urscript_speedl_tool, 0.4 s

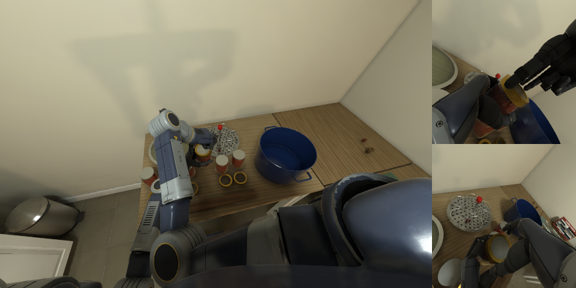R -57 491 363, 0 100 0, 82 0 57, 88, tips 15 -5 124, 24 98 126, 7 98 126, -10 40 65, -21 38 59. L -36 556 365, 97 7 23, 23 0 -97, 50, tips 15 -14 124, 21 -80 125, 4 -79 125, -13 -82 122, -28 -88 109. Base. Camera 744, 0 79 61, 100 0 0

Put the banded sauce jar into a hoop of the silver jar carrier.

speedl(in_tool([-0.122, 0.087, -0.041, 0.00, 0.00, -0.65]), a=5) # right
rq_move(21) # right
set_thumb([0.000, 0.000, 0.000]) # right
set_index([0.000, 0.000, 0.000]) # right
set_middle([0.000, 0.000, 0.000]) # right
set_ring([0.000, 0.000, 0.000]) # right
set_little([-0.001, 0.002, 0.002]) # right
speedl(in_tool([0.000, 0.000, 0.000, 0.00, 0.00, 0.00]), a=5) # left
rq_move(162) # left
set_thumb([0.000, 0.000, 0.000]) # left
set_index([0.000, 0.000, 0.000]) # left
set_middle([0.000, 0.000, 0.000]) # left
set_ring([0.000, 0.000, 0.000]) # left
set_little([0.000, 0.000, 0.000]) # left
set_base([0.000, 0.000, 0.000])
